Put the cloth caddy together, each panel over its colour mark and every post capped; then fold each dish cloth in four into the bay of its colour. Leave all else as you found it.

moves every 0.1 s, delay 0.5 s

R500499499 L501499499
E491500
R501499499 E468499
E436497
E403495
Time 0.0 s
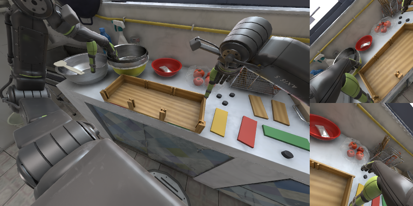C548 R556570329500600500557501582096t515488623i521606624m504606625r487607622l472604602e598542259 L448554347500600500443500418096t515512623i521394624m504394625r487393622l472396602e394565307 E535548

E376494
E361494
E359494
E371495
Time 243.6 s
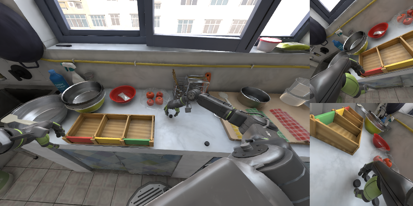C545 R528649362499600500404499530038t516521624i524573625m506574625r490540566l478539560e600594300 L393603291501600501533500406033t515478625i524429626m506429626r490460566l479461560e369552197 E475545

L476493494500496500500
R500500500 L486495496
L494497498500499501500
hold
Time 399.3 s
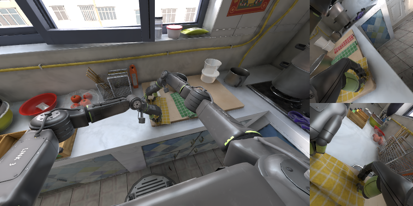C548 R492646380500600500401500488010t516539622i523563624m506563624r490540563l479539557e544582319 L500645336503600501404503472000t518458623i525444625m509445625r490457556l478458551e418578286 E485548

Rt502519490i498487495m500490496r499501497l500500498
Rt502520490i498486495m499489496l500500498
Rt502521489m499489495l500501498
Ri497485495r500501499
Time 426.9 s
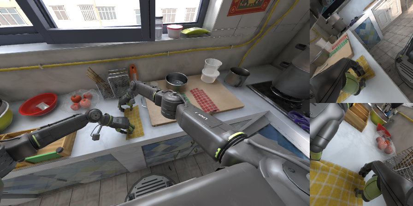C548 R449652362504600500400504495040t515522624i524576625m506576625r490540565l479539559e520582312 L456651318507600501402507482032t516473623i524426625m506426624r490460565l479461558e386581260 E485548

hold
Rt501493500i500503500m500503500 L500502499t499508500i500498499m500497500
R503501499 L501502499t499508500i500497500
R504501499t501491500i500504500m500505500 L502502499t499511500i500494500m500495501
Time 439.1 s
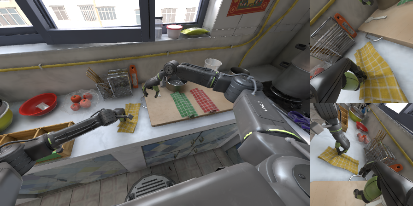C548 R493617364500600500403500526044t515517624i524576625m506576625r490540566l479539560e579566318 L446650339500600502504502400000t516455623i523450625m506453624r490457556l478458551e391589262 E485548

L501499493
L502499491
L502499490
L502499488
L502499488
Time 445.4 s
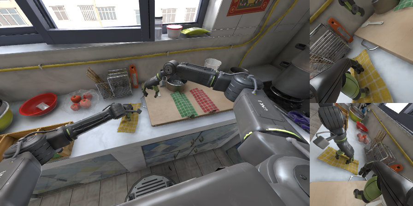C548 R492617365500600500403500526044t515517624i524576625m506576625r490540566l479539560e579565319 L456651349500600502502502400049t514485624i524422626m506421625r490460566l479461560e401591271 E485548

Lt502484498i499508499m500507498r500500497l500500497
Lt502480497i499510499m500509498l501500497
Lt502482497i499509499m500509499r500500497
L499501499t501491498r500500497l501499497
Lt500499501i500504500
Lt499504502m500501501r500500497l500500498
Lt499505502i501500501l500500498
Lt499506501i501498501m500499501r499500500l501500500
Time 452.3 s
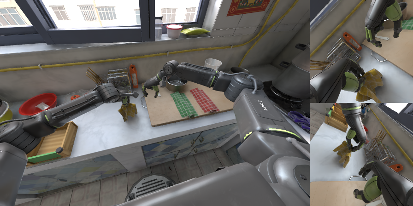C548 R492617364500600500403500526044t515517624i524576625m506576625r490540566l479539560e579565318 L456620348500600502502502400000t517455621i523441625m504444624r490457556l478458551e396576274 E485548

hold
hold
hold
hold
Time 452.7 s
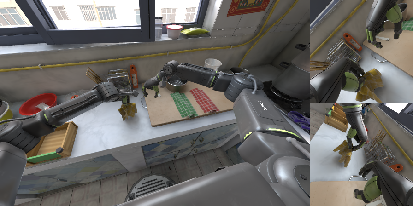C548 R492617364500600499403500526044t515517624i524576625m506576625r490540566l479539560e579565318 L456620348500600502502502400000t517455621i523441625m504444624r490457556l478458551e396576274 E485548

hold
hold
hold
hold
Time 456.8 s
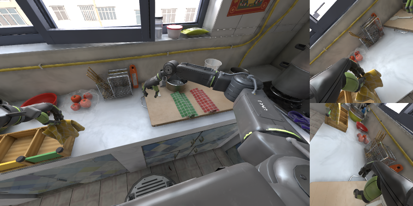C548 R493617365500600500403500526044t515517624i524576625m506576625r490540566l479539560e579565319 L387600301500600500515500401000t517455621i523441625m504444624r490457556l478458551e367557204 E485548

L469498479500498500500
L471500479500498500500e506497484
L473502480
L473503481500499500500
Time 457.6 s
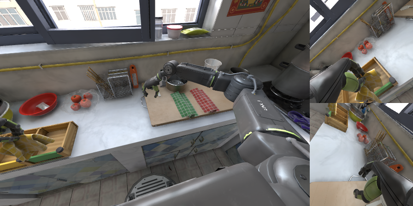C548 R493617365500600500403500526044t515517624i524576625m506576625r490540566l479539560e579565319 L361601285500600500520500402000t517455621i523441625m504444624r490457556l478458551e373550184 E485548

L476505480501499500500
L476506482501499501500
L477506482500498501500
L479507484
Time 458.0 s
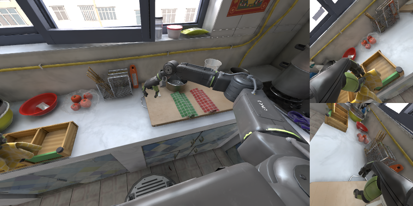C548 R493617365500600500403500526044t515517624i524576625m506576625r490540566l479539560e579565319 L349603277500600501522501402000t517455621i523441625m504444624r490457556l478458551e375548180 E485548

L482509487500499500500
L485513490
L489516493
L491518496
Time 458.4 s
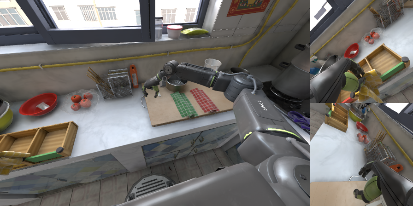C548 R493617365500600500403500526044t515517624i524576625m506576625r490540566l479539560e579565319 L338606269500600501524501403000t517455621i523441625m504444624r490457556l478458551e377548178 E485548

L492519498
L493519499
L495518499
L496514502
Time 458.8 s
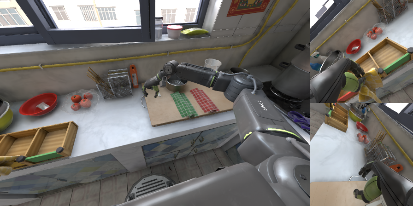C548 R493617365500600500403500526044t515517624i524576625m506576625r490540566l479539560e579565319 L330613263500600501525501403000t517455621i523441625m504444624r490457556l478458551e376549179 E485548

L496511506
L497507511
L497505514
L497502516
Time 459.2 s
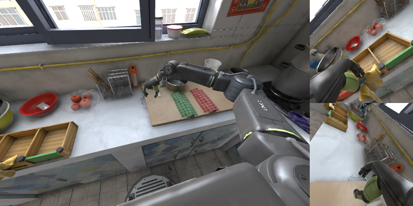C548 R493617365500600500403500526044t515517624i524576625m506576625r490540566l479539560e579565319 L326622263500600501525501403000t517455621i523441625m504444624r490457556l478458551e375551182 E485548

L497501517
L497501517
L497502517
L497502517
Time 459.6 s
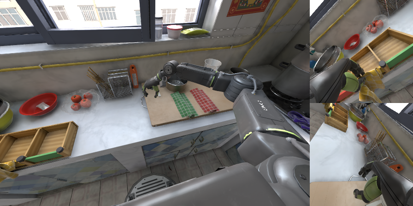C548 R493617365500600500403500526044t515517624i524576625m506576625r490540566l479539560e579565319 L325625266500600501525501403000t517455621i523441625m504444624r490457556l478458551e372553187 E485548

L498501517
L498500516501499501500
L498500514
L499500508
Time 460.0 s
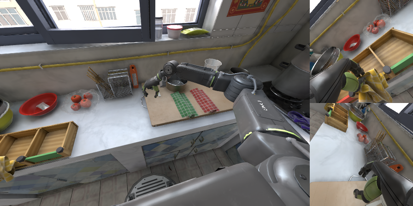C548 R493617365500600500403500526044t515517624i524576625m506576625r490540566l479539560e579565319 L322627275500600501525501403000t517455621i523441625m504444624r490457556l478458551e370555194 E485548

hold
L501498499500500500500
hold
hold
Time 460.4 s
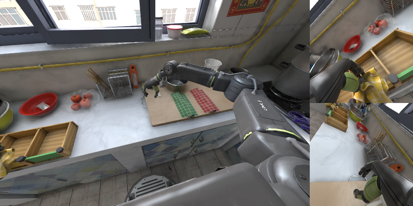C548 R493617365500600500403500526044t515517624i524576625m506576625r490540566l479539560e579565319 L321628282499600502526502403000t517455621i523441625m504444624r490457556l478458551e368557200 E485548

hold
hold
L502498500
hold
hold
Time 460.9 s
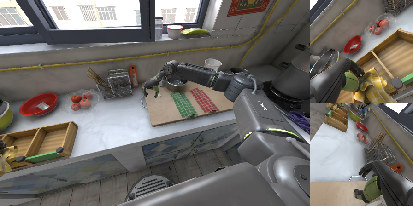C548 R493617365500600500403500526044t515517624i524576625m506576625r490540566l479539560e580565319 L321628283499600502526502403000t517455621i523441625m504444624r490457556l478458551e368557201 E485548

L502498499
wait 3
L499498506
L497499512
L498499515
L497499515
L497499516
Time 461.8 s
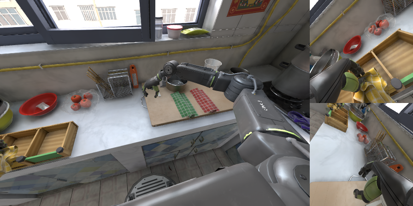C548 R493617365500600500403500526044t515517624i524576625m506576625r490540566l479539560e580565319 L321628283499600502526502403000t517455621i523441625m504444624r490457556l478458551e368557200 E485548

L497500516
L498499515
L498499514
L498499513
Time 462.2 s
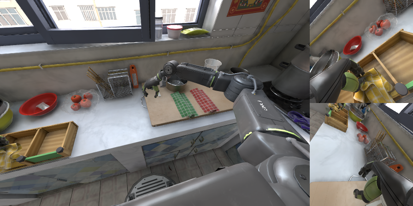C548 R493617365500600500403500526044t515517624i524576625m506576625r490540566l479539560e579565319 L320628288500600501526502403000t517455621i523441625m504444624r490457556l478458551e367559206 E485548

L499499511
L499499507
L500498504e500499508
L501498501e499498506
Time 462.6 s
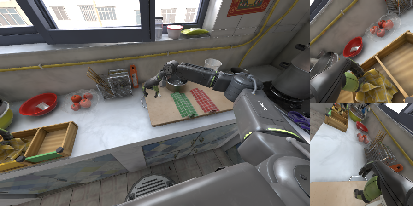C548 R493617365500600500403500526044t515517624i524576625m506576625r490540566l479539560e580565319 L318629295500600501526502403000t517455621i523441625m504444624r490457556l478458551e367561214 E485548

hold
hold
hold
hold
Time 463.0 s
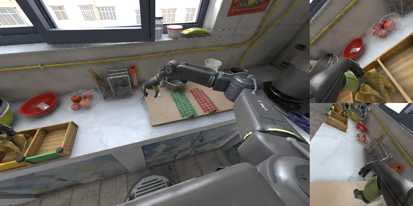C548 R493617365500600500403500526044t515517624i524576625m506576625r490540566l479539560e580565319 L317629299499600501526502403000t517455621i523441625m504444624r490457556l478458551e367562218 E485548

hold
hold
L501496498500500499500
L501494497
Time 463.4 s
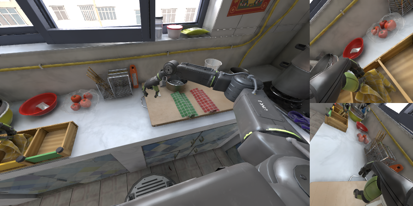C548 R493617365500600500403500526044t515517624i524576625m506576625r490540566l479539560e580565319 L317629299499600502526502403000t517455621i523441625m504444624r490457556l478458551e367561218 E485548

L501489496501500497500
L502486494502500495500
L501483492502500494500
L501481492502500494500
L502479492501500493500
L502479491501500493500
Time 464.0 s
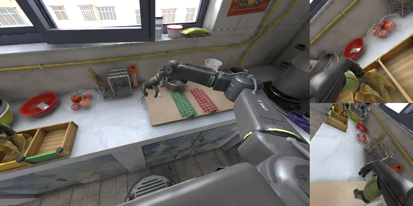C548 R493617365500600500403500526044t515517624i524576625m506576625r490540566l479539560e580565319 L317627298502600502526501403000t517455621i523441625m504444624r490457556l478458551e367561218 E485548

L501479489502500493500
L501480488502500492500
L502481486502500490500
L503482485503500489500
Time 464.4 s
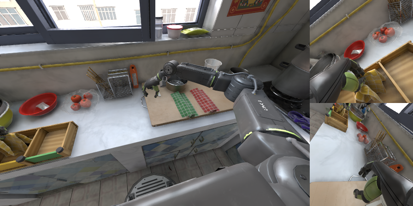C548 R493617365500600500403500526044t515517624i524576625m506576625r490540566l479539560e580565319 L317620296511599505526502403000t517455621i523441625m504444624r490457556l478458551e367560216 E485548

L502483484503500488500
L502483483503500488500
L503484483503501488500
L503485482503500487500
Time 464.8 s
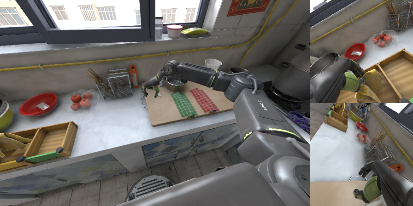C548 R493617365500600500403500526044t515517624i524576625m506576625r490540566l479539560e580565319 L318611290525596508526501403000t517455621i523441625m504444624r490457556l478458551e367558214 E485548

L503486482503500488500
L502488481503500489500
L503492481502500491500
L503496480501500493500
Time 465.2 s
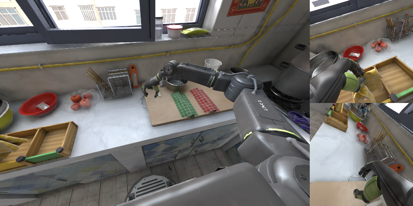C548 R493617365500600500403500526044t515517624i524576625m506576625r490540566l479539560e580565319 L319605284540591512526501403000t517455621i523441625m504444624r490457556l478458551e367558214 E485548

L503500479501500495500
L503503479501500497500
L503504479501500497500
L503504480500500497500
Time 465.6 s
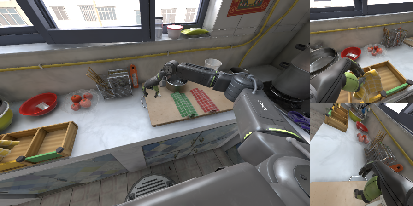C548 R493617365500600500403500526044t515517624i524576625m506576625r490540566l479539560e580565319 L320600277554583516526501404000t517455621i523441625m504444624r490457556l478458551e367559216 E485548

L503505482500501497500
L503506485
L504510490500500499500
L503513492
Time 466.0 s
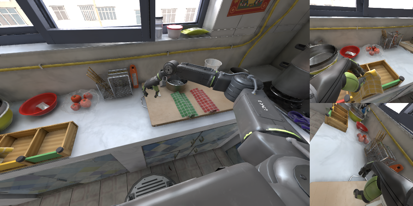C548 R493617365500600500403500526044t515517624i524576625m506576625r490540566l479539560e580565319 L320602268559579517527501404000t517455621i523441625m504444624r490457556l478458551e367560213 E485548

L502515496
L502516499
L502517500
L502517499e504518534
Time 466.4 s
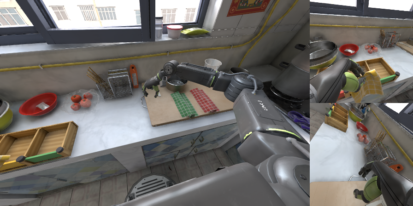C548 R493617365500600500403500526044t515517624i524576625m506576625r490540566l479539560e580565319 L321605262561577517526501403000t517455621i523441625m504444624r490457556l478458551e367561211 E485548

L503514500e505518538
L505509501
hold
hold
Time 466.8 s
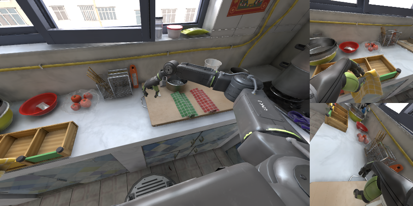C548 R493617365500600500403500526044t515517624i524576625m506576625r490540566l479539560e580565319 L321613261562577517526500404000t517455621i523441625m504444624r490457556l478458551e367565215 E485548

hold
hold
hold
hold
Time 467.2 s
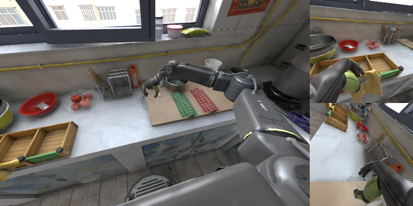C548 R493617365500600499403500526044t515517624i524576625m506576625r490540566l479539560e580565318 L321618261562577517526501404000t517455621i523441625m504444624r490457556l478458551e369570225 E485548

hold
hold
hold
hold
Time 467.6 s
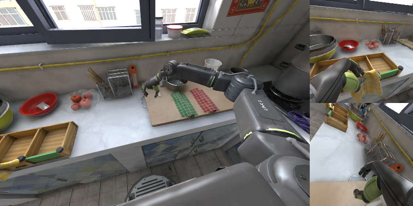C548 R493617365500600500403500526044t515517624i524576625m506576625r490540566l479539560e580565319 L321618261562577517526500404000t517455621i523441625m504444624r490457556l478458551e369570225 E485548

L503498500
hold
hold
hold
